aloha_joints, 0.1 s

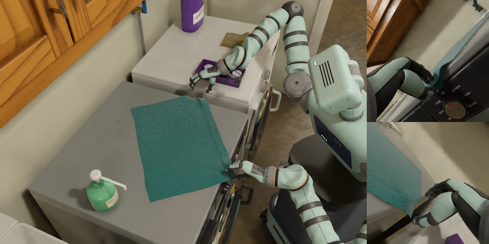R joints 79 143 -59 141 68 -44 92, 484 -426 36, 32 -10 -94, 89 -29 34, 52, tips 13 7 105, 18 72 106, 3 72 105. L joints 86 54 -57 135 32 -72 91, 544 -24 5, 51 -43 -75, -57 48 -67, 16, tips 13 -24 104, 18 -52 105, 4 -54 105. Torso joints 54. Camera 893 501 892, -23 -65 -72, -93 36 -3
[1.500, 0.945, -0.987, 2.363, 0.554, -1.253, 1.583, 0.20, 0.013, -0.024, 0.104, 0.018, -0.052, 0.105, 0.004, -0.054, 0.105, 1.377, 2.491, -1.027, 2.466, 1.181, -0.761, 1.613, 0.65, 0.013, 0.007, 0.105, 0.018, 0.072, 0.106, 0.003, 0.072, 0.105, 0.054]

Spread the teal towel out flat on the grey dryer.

[1.490, 0.950, -0.987, 2.373, 0.548, -1.254, 1.585, 0.13, 0.013, -0.027, 0.104, 0.018, -0.048, 0.105, 0.004, -0.050, 0.105, 1.377, 2.491, -1.027, 2.467, 1.181, -0.762, 1.614, 0.66, 0.013, 0.006, 0.105, 0.017, 0.072, 0.106, 0.003, 0.072, 0.105, 0.054]
